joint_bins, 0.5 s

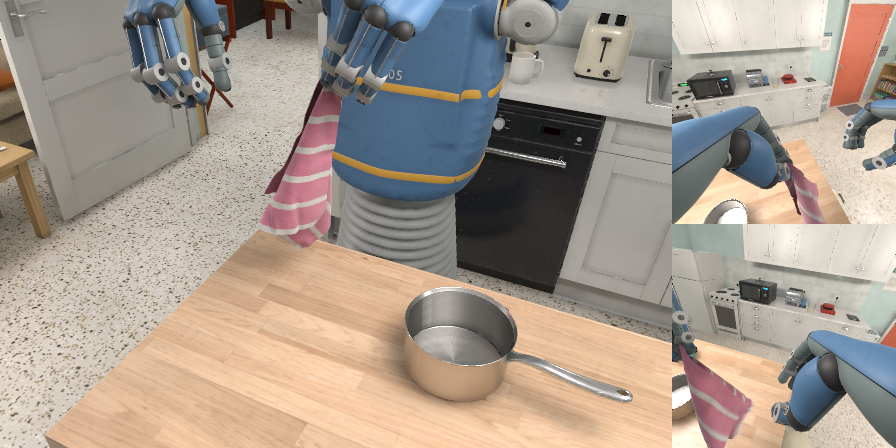R joints 149 31 39 103 -64 -33 64, 714 -112 400, 1 39 -92, 100 -1 1, 42, tips 26 41 198, 37 109 200, 7 109 200, -22 110 194. L joints 165 10 11 102 18 -25 0, 700 122 454, -1 -47 -88, -100 0 0, 0, tips 26 -67 198, 36 -87 202, 8 -81 199, -22 -81 194. Torso joints 330. Camera 1427 462 737, -74 -36 -57, -43 90 1

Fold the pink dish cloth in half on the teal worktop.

143 126 80 162 91 198 197 71 128 128 128 128 128 128 128 128 128 128 128 128 128 128 128 128 128 128 128 0 128 128 128 128 128 128 128 128 128 128 128 128 128
